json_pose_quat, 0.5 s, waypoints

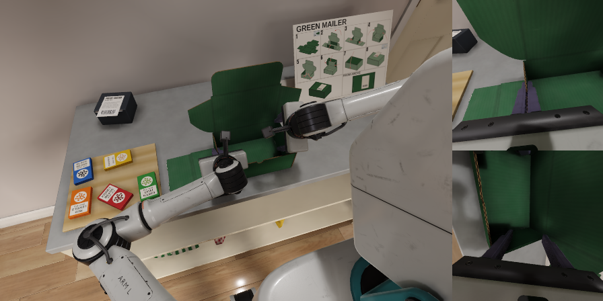R 527 -101 78, 57 -12 -81, 80 -17 58, 80. L 559 110 27, 78 -3 -62, -4 -100 0, 2. Base. Camera 98 195 624, 60 -16 -78, -29 -96 -3
{"right": {"position": [0.527, -0.101, 0.078], "rotation": [0.238, 0.739, 0.600, 0.192], "gripper": 0.080}, "left": {"position": [0.559, 0.110, 0.027], "rotation": [0.009, 0.900, -0.016, 0.436], "gripper": 0.002}, "base": [0.000, 0.000, 0.000]}

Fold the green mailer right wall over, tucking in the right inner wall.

{"right": {"position": [0.527, -0.123, 0.077], "rotation": [0.242, 0.739, 0.600, 0.186]}, "left": {"position": [0.560, 0.114, 0.025], "rotation": [0.008, 0.898, -0.016, 0.439], "gripper": 0.000}}
